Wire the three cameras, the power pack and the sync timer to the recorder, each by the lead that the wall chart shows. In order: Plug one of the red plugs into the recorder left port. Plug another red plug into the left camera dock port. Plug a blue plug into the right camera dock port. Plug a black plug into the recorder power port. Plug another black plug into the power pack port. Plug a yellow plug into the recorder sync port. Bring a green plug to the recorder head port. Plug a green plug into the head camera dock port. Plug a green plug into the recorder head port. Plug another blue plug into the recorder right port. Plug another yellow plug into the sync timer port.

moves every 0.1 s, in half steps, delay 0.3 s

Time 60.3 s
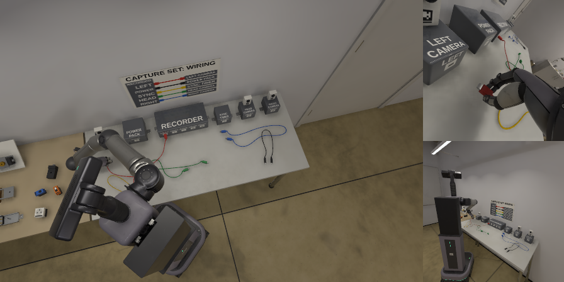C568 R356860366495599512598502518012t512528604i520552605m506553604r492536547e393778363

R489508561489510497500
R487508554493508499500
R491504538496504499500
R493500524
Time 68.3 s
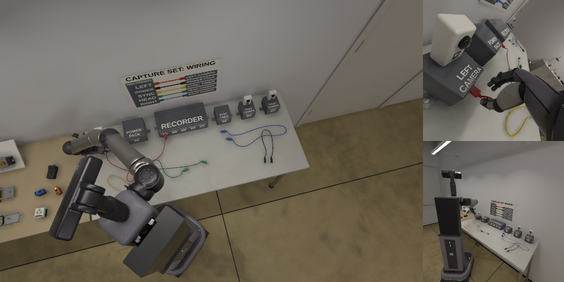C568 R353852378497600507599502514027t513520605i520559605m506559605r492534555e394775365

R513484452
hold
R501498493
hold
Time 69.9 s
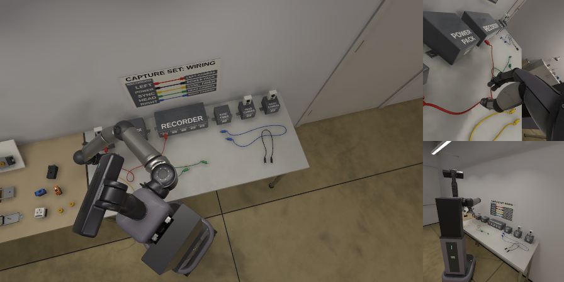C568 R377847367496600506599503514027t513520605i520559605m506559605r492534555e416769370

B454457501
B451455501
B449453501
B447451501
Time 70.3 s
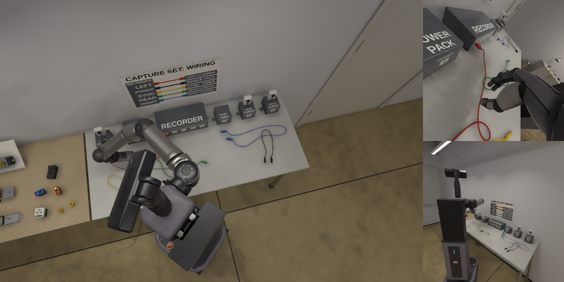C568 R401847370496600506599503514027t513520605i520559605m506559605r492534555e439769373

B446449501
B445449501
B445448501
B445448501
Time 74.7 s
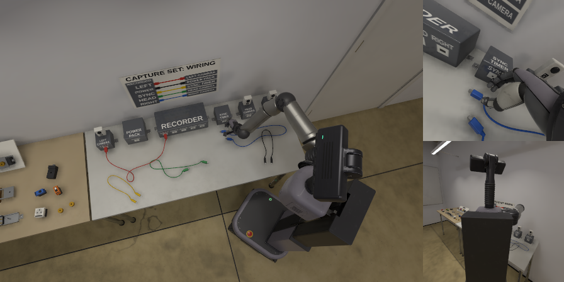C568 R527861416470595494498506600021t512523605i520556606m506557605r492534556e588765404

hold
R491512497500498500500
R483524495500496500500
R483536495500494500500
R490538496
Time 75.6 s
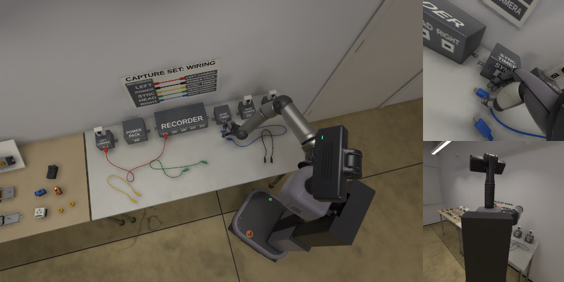C568 R525868416471595493495506600021t512523605i520556606m506557605r492534556e585771402

hold
hold
R497498500
R496500502
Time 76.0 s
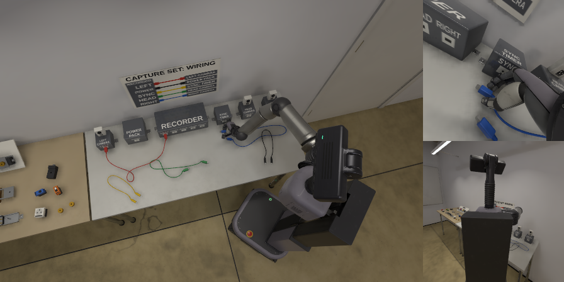C568 R525870416470595493495506600021t512523605i520556606m506557605r492534556e585772402

hold
hold
hold
Rt500505500i500494499m500496500
Rm500495500
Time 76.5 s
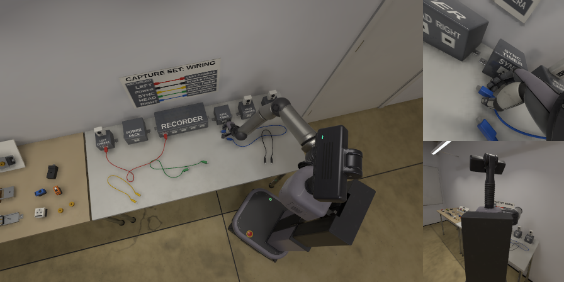C568 R524870416470595493495506600021t512523605i520556606m506556605r492534556e584772402

Rt500505500i500494500
Rt500504500m500495500
Rt501508498i499497499m499497499r500500499
Rt502516494i499493497m499493497r500500497
R500498497t502517493i499492496
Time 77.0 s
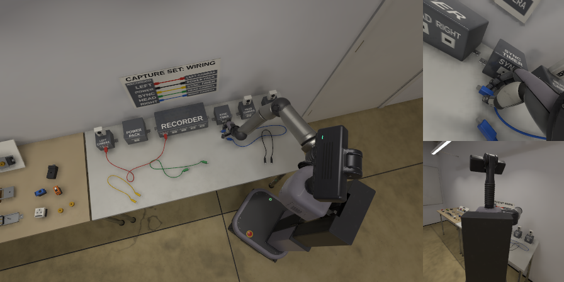C568 R524870416470595493495506600010t512528605i520550606m506551605r492534556e584772402

R500492497t501513495i499493497r500500498
R498484496r500500498
R503466489t501514495i499492498m500493497r500500498
R504450479t501515495r500500498
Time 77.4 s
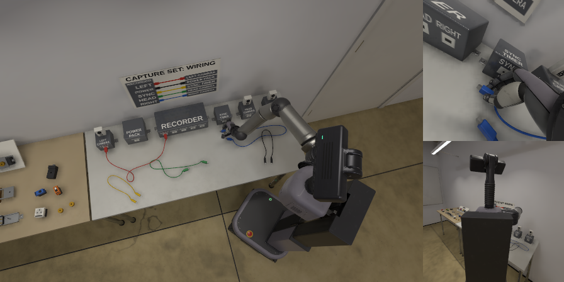C568 R524870416471595493495506600007t513530604i520550605m505550605r492534553e584772402

R506438462
R507436452t501514495r500500498
R507444452
R506456462
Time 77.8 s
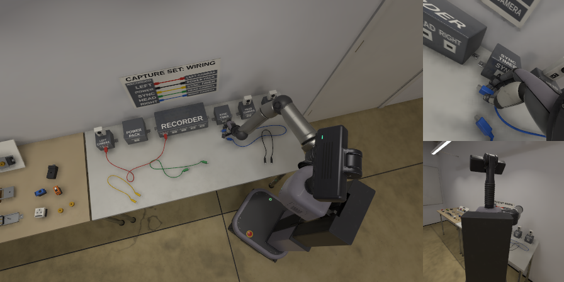C568 R525863413470595493495506600007t512530604i520549605m506550605r492534551e586766403

R504474476i498493497r500501498
Rt501510497i498495498m499495498
Rt501509497
Rm500496498r500501499
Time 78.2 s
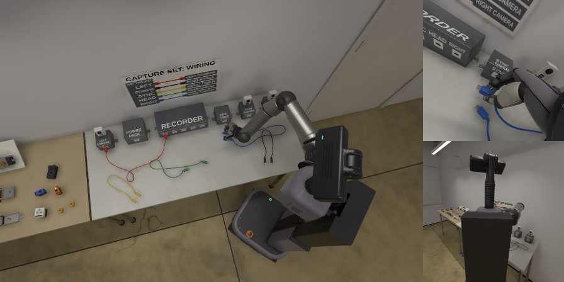C568 R526855406470595493495506600007t512530604i520549605m506550605r492534549e587760403

hold
hold
hold
Rt501511496m499495498r500501500
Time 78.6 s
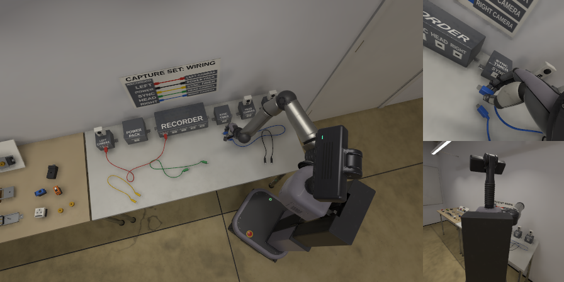C568 R526854406470595493495506600008t512529604i519549605m506550605r492535547e587760403

R504496498500502500500
R528490497500512497500
R555482497497524494500t501512496i500494498m500494498e530488512
R584476502486538492500
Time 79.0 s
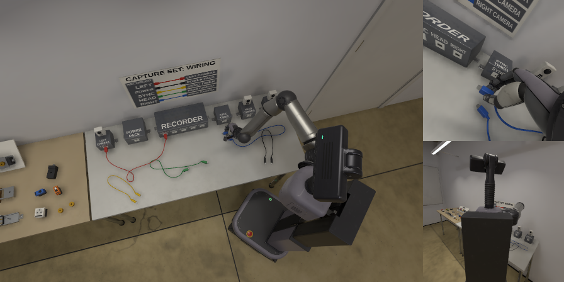C568 R526854406470595493495506600008t512530604i519549605m505550605r492536547e587760403

R602476509473546494500t501514495i499493497m500493497
R609482513460552495500t502515495
R611490515453552500500t502516494i498492497m499492496
R604498519451552505500t502517493
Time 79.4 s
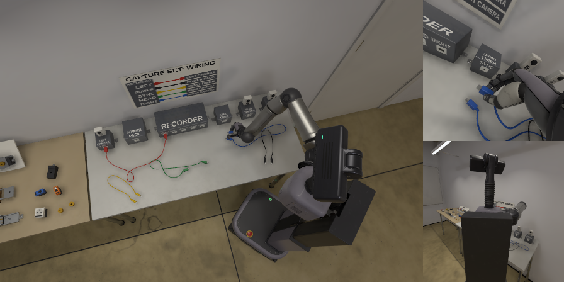C568 R538851408472596491515513598007t512530604i520549605m506550605r492536547e596756406

R598502525451552511500
R593506528451552517500t501512496i499494498m500494498
R593506528451550522500i499493498e666548479
R593508528454550528500
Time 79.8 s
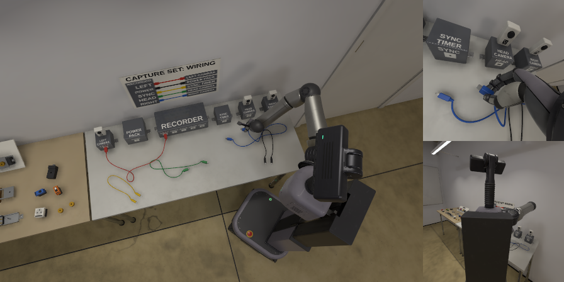C568 R557850413465590474543540581007t512530604i519550605m505550605r492536547e618755410

R591512526458550532500
R587516522460550536500t501511496i499494498
R585520521463550539500i500495498m500495497
R584522522467552543500t501510497
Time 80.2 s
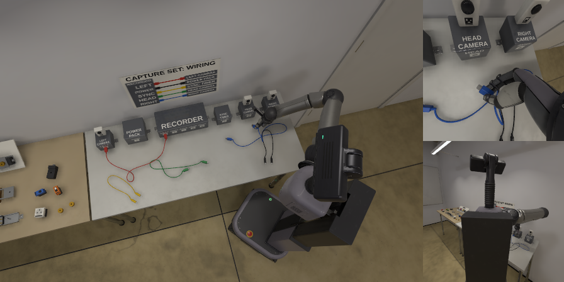C568 R574851420442574464555567549007t512530604i519549605m505550605r492536547e648766404

R583524524471552544500
R581526525474552547500t501512496
R578528528478552549500i499494498m499494498
R576532531484550551500i499495498
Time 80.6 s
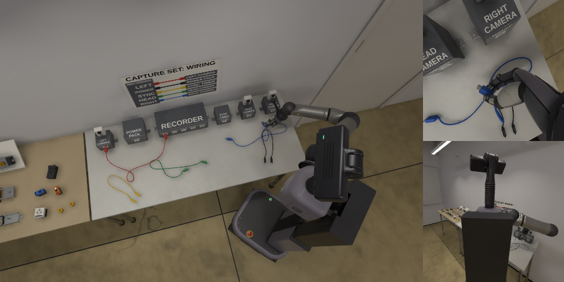C568 R590855425417548473545588516008t512529604i520549605m506550604r492537547e669787385

R569534532488546550500t502514495i498494498m499493497e505568422
R554534530494534541500t502515495i498493498e493552452
R539530526498522531500t502517493i498492497m499492496e488536478
R522518518500512520500t502514495i499493498m500493497e490520493
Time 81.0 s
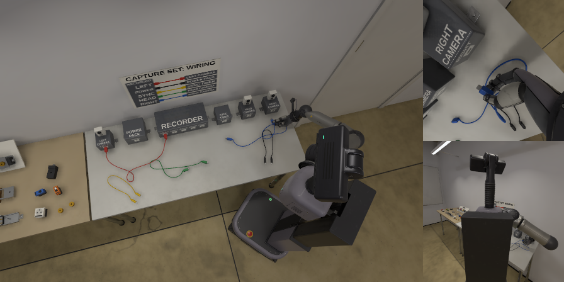C568 R605860431402518497518598495007t512529604i520549605m505550605r492537547e674799368

R509508508t502511497i499495498m500495498
Rt501510497
hold
hold
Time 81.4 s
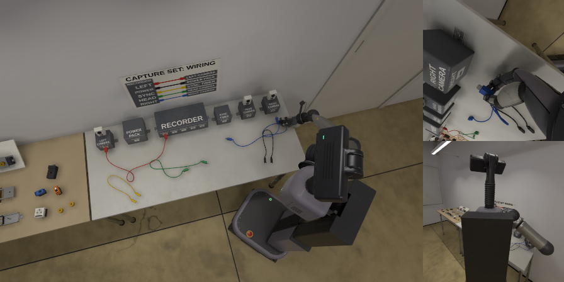C568 R611864435400503507502600493007t512530604i519549605m506550605r492537547e672804366

Rt501510497
hold
Ri500495499
hold
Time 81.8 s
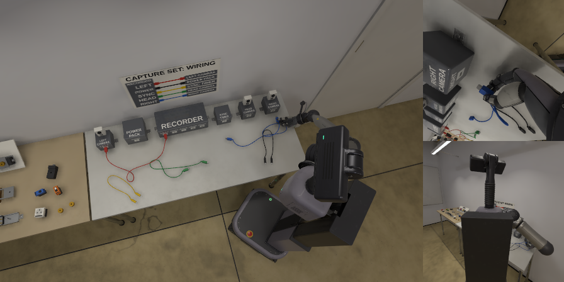C568 R611865435400503507502600493008t512529604i519549605m506550605r492537547e672804366

hold
hold
Rt501509497i499496498m499496498
Rt501508497
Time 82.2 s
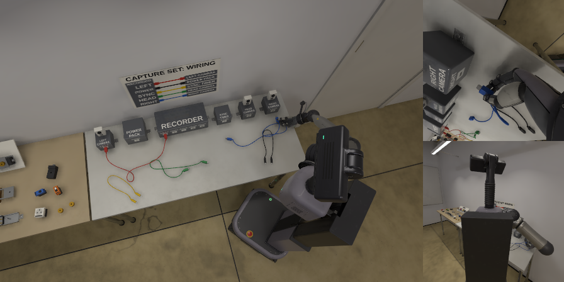C568 R611865435400503507502600493008t512529604i520549605m506550605r492537547e672804366

R494500503501500499500i499497499
R490502516504502498500t501509497i499496499m500496498
R485506530507504498500t501512496i499494498m500495498
R483506541508504500500t501513496i499493498m500494498
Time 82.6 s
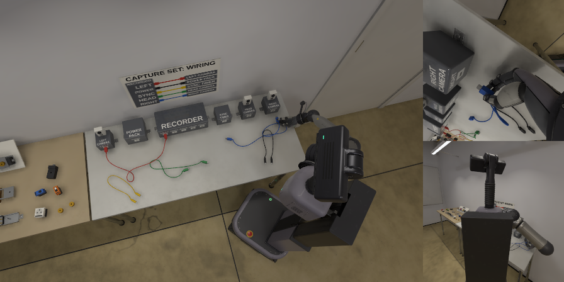C568 R611865435400503507503600493008t512529604i520550605m505550605r492537547e672804366

R483506544506504500500
R487504534t502513496
R491502521501502499500t502512496i499494498m500495498
Rt502511496i499495498
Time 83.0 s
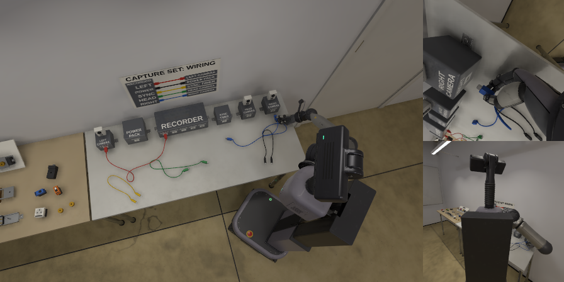C568 R608866441400503509502600497007t512530604i519550605m505550605r492537547e669806369

R497498503t501510497m500496498
Rt501509497i500495498
hold
hold
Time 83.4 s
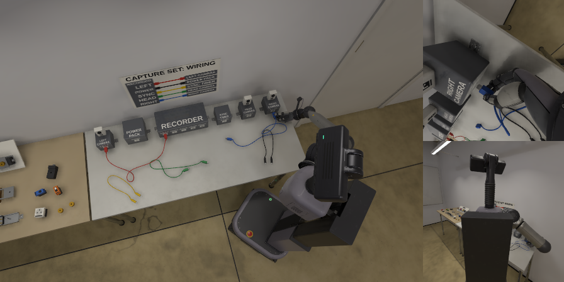C568 R607866444401503510503600497008t513530604i519550605m505550605r492537547e667806371

R499498501t501510497
R499498504
R499498507
R499500507
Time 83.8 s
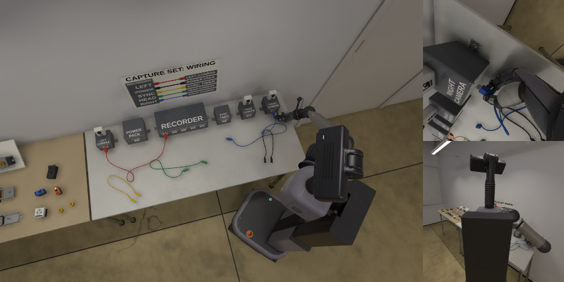C568 R607866444401503510503600497008t513530604i520550605m505550605r492537547e667806371

R499500507
R496500507
R496498507
R496496510t502512496m499495498
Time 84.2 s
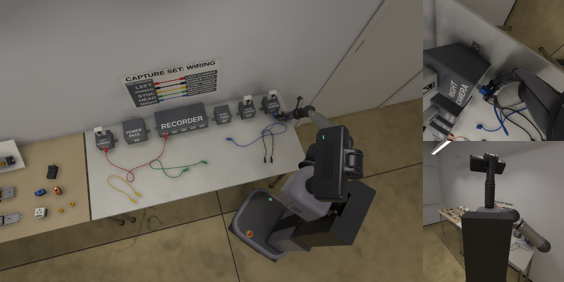C568 R607866446401503510503600497008t512530604i520549605m505550605r492537547e666807372

Rt503513495i499494498m499494497
Rt504515495i498493498m500493497
hold
Rt504513495i499494498m500493497
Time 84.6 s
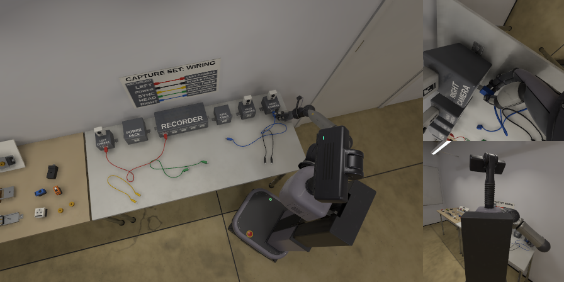C568 R607866447401503510503600497006t511531604i520549605m505550605r492537547e666807373

Rt503511496i499494498
Rt502510497
Rt502509497i499495498m500494498
Rt501508497i500496498m500496498
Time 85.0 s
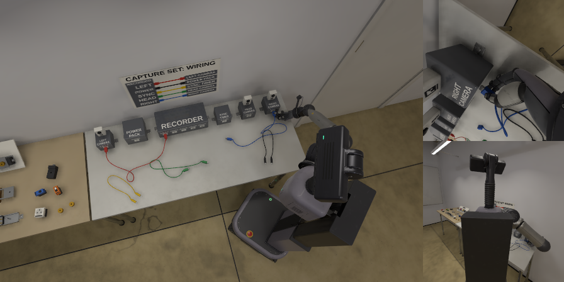C568 R607866447401503510503600497002t513533603i519548605m505549604r492537547e666807374

R498498496t501507498i500497499m500497499
R500498492t501506498i500497499m499498499
R500498486t501504498i500497499
R500498483t500503499m500498500r500499501
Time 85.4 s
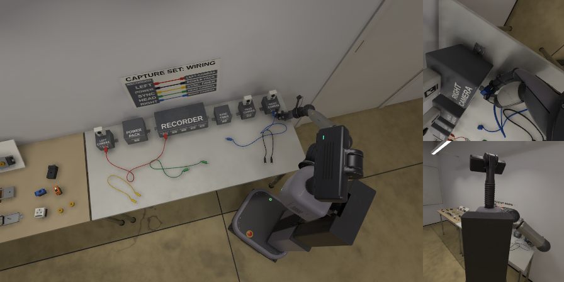C568 R607866447401503510503600497005t513531604i520549605m506549605r492537547e666807373

R500498486t501505498i499497499m500498499r500499502
Rt501508498m500497499
hold
Rt501509497i500496499m500496498r500500499
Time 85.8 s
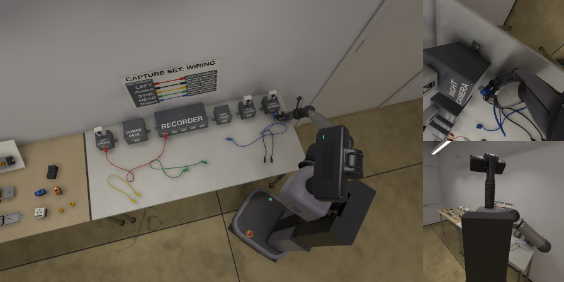C568 R607866445401503510503600497007t513529604i520549605m505550605r492536548e667806372

hold
hold
R499500501501492501500t500508498
R499502507501482501500
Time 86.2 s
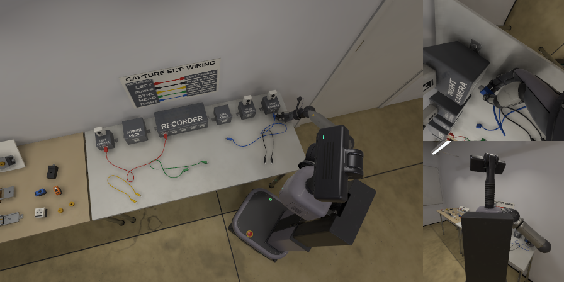C568 R607866444401503510503600497008t513530604i520550605m506550605r492536548e667806371

R500504508503482500500
hold
Rm499497499
Rt501509497
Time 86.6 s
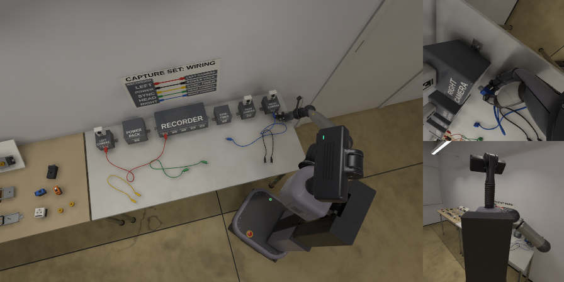C568 R607866446400503503502600498008t513529605i520550605m506550605r492535548e665807374

Rt501507498i499497499m500498499
Ri499498499r500500501
R499500501500498500500i499497499
R499500507501494501500t501508498m500497499
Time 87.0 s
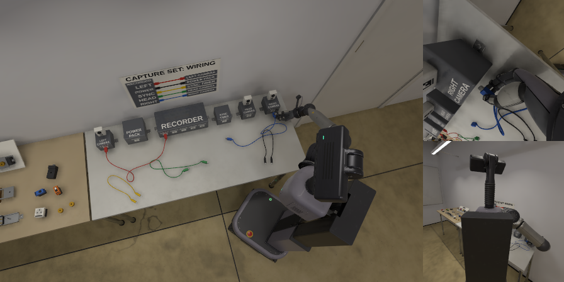C568 R607866446400503501503600499008t513529605i520550605m505550605r492535548e665807374

R499500510t501510497i499495499
R496500510r500500499
R496500510500498500500t500509497
R496500507t500507498i500496499
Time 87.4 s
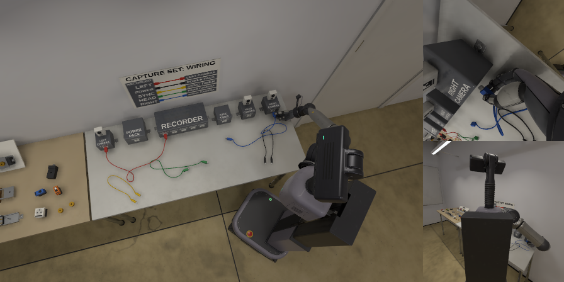C568 R607866447400502499502600499008t513529605i520550605m506550605r492536549e663807376

R497500509t501506498i500497499
R496498510i500498499m500498499r500500501
Rt501505498m500499499r500500502
Rt502506498
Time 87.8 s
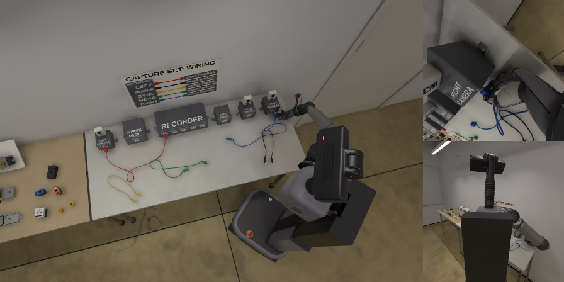C568 R607866448400502498503600499008t512529605i520549606m505549606r492535548e662808377

Rt503508498i500497499m500497499
Rt503512497i499495499m499496498
Rt504515495i499494498m499494497r500500499
Rt504515495i499493498r500500498
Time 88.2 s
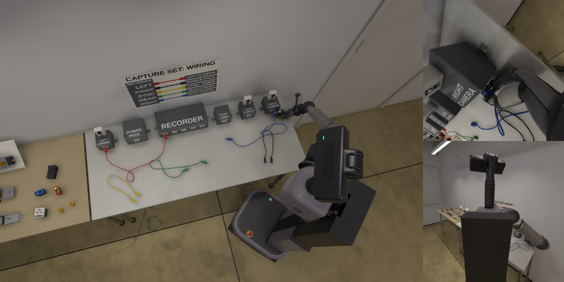C568 R607866448400503498503600499008t511529604i520550605m505550605r492535549e661808378

R497498506t506524489i498488495m500489494r500500499
R497498509t507532483i497484493m499485492r500500499
R495496517
R492494523m501485492r500501499
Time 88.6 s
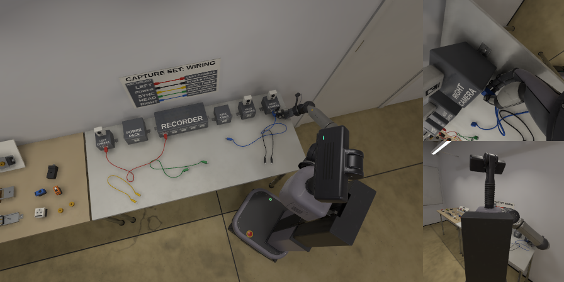C568 R607866449400503498503600499007t511530604i520549605m505549605r492535548e661808378

R491494524t509532483
R492492523
hold
Rt507531484i498484493
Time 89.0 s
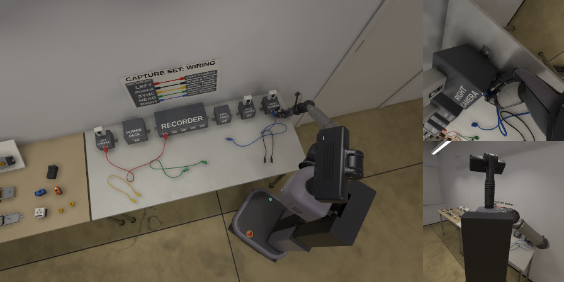C568 R607866450400502497503600499006t510531604i519549605m504549605r492536547e660808380

R492494517
hold
hold
R496496504
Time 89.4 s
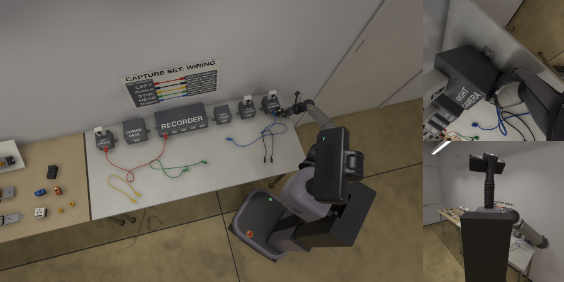C568 R607866451400503497503600498006t509531604i518549605m505549605r492536547e659808380

R497500494
R498502487
R500502486
hold
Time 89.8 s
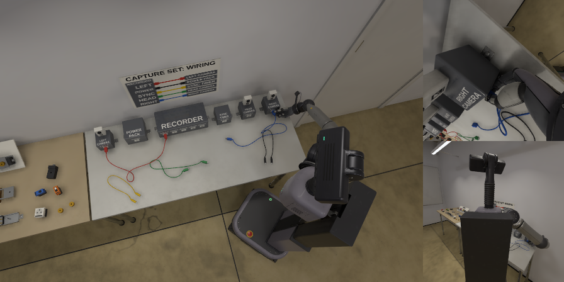C568 R607866451400503497503600499006t510531604i518549605m506549605r492536547e660808380

hold
Rt505531483
hold
hold
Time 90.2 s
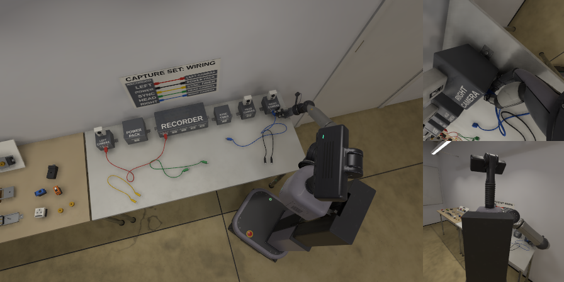C568 R607866450400502498502600499006t511530604i518549605m506549605r492536547e661808378

Rt502517494i500492497m499492497
Rt500499500i500499500m500499500
Rt500498500i499501500m500501500
Rt500498500i499503500m500503500
Rt499498500i499504500m500504500
Rt500494500i500506500m500508500r500499502
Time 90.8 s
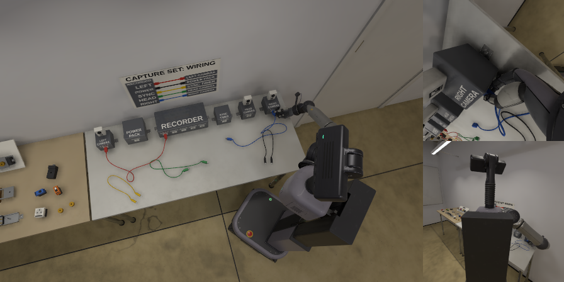C568 R607866450400502498502600499009t512528604i519550606m506550606r492536547e661808378

R500502494i501504500m500509500r500498505
Ri501503500m499509500r500498506
Rt501499500i501501500m499509500r500499505
Ri501501500m499510500
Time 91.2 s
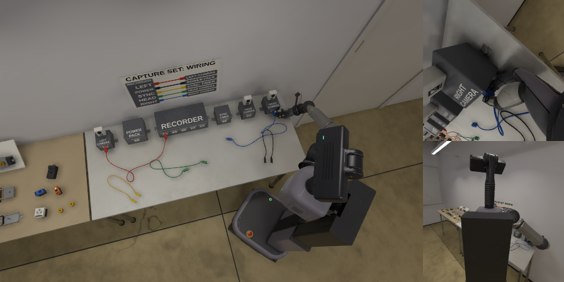C568 R606866449400502498502600500016t512524604i518555605m506552605r492536548e661808378

R508508497m498510501r500500502
R521508498m498511501
R537502496499500499500
R552494489498500496500m499511501
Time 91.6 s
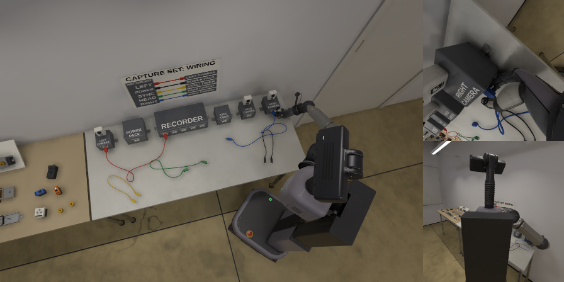C568 R606865449400502498502600500021t513522604i519557605m506554604r492534554e661807378

R559478470498500487500m500511501
R550456445499502477500m500509501
R537434424499502469500m500504501
R525424416499502466500m501494500
